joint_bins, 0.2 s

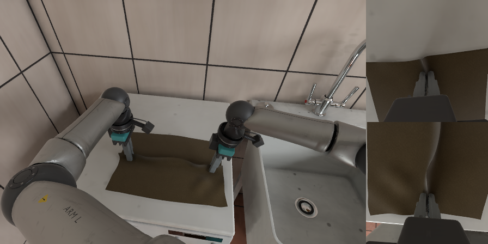R joints 73 -6 -88 65 77 -77 -19, 401 166 15, -1 18 -98, 100 0 -1, 3. L joints 49 66 -53 75 75 -85 95, 405 439 14, -1 0 -100, 100 0 -1, 3. Torso joints 259. Camera 30 215 553, 72 10 -69, 14 -99 1

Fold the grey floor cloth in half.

132 129 131 132 130 124 130 18 131 131 130 132 129 123 129 16 128
